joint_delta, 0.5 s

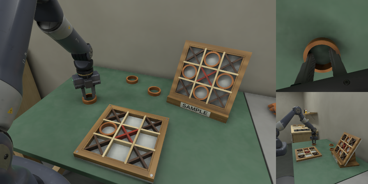R joints -12 55 79 0 47 -33, 551 107 18, -1 0 -100, 71 -70 -1, 30. Torso joints 525. Base. Camera -3 -308 506, 78 25 -57, 32 -95 2

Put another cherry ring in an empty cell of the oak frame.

R503470508500522497503 B500500500
